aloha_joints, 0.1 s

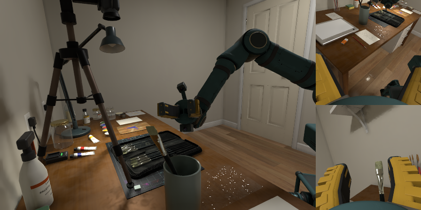R joints 80 33 19 92 114 80 33, 451 -691 290, 92 -9 37, -5 -99 -12, 52. L joints 0 25 -6 100 54 80 57, 521 83 328, -12 -95 -30, -99 12 2, 87. Torso joints 11. Camera 825 -604 383, -92 -33 -21, -33 94 -6
[-0.007, 0.440, -0.112, 1.741, 0.947, 1.400, 1.001, 1.00, 1.388, 0.574, 0.327, 1.613, 1.982, 1.389, 0.575, 0.60, 0.011]

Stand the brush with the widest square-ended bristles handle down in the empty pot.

[-0.008, 0.441, -0.112, 1.740, 0.947, 1.399, 1.002, 1.00, 1.450, 0.513, 0.312, 1.682, 1.960, 1.455, 0.601, 0.58, 0.011]
